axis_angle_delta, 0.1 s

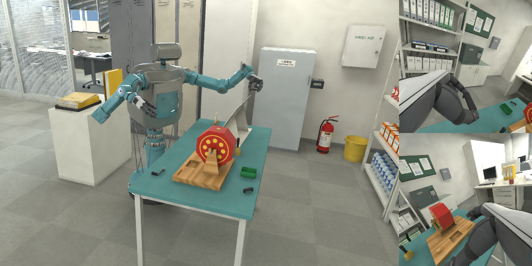R 459 -359 277, 54 65 -53, 77 -64 1, 96, tips 15 -16 121, 21 110 122, 4 111 123. L 685 301 355, 29 -77 -57, -93 -36 0, 28, tips 16 -16 124, 15 -74 125, 6 -45 63. Base. Camera 1654 -1298 756, -62 69 -37, 73 68 4

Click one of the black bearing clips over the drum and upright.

right position: 0.0 0.0 0.0; rotation: 0.78 -0.59 0.21 0.1; thumb: 0.0 0.0 0.0; index: 0.0 0.0 0.0; middle: 0.0 0.0 0.0
left position: 0.0 0.0 0.0; gripper: 1.3; thumb: 0.1 -2.1 -0.4; index: 0.3 2.0 -0.5; middle: 0.0 0.1 0.1
base: 1.0 -5.2 1.8
